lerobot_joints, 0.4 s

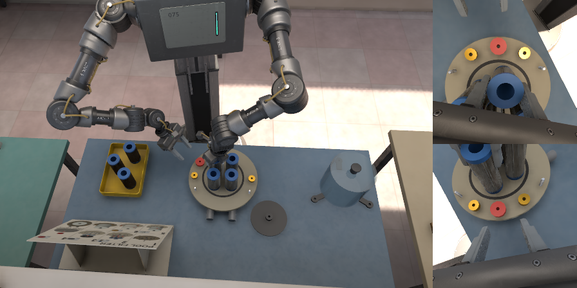R joints 62 38 -117 124 -13 -47 -100, 371 -99 121, 33 47 -82, 82 -57 0, 54. L joints 81 4 -113 88 -61 3 -152, 436 19 141, -17 -12 -98, -56 83 0, 51. Torso joints 883. Base. Camera 1050 -32 1319, -50 5 -86, 13 99 -2
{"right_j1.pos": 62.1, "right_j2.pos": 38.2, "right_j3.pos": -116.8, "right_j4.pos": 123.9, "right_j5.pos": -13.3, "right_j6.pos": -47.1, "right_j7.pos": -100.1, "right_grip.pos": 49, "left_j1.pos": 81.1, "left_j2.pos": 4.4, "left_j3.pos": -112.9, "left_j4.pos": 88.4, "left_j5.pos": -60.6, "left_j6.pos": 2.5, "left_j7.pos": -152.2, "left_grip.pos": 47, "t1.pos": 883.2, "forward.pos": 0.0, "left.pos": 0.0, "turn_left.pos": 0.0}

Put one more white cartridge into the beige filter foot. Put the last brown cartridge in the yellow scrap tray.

{"right_j1.pos": 62.1, "right_j2.pos": 38.2, "right_j3.pos": -116.8, "right_j4.pos": 123.9, "right_j5.pos": -13.3, "right_j6.pos": -47.1, "right_j7.pos": -100.2, "right_grip.pos": 49, "left_j1.pos": 80.7, "left_j2.pos": 4.4, "left_j3.pos": -113.2, "left_j4.pos": 87.8, "left_j5.pos": -60.2, "left_j6.pos": 2.3, "left_j7.pos": -152.7, "left_grip.pos": 58, "t1.pos": 883.2, "forward.pos": 0.0, "left.pos": 0.0, "turn_left.pos": 0.0}
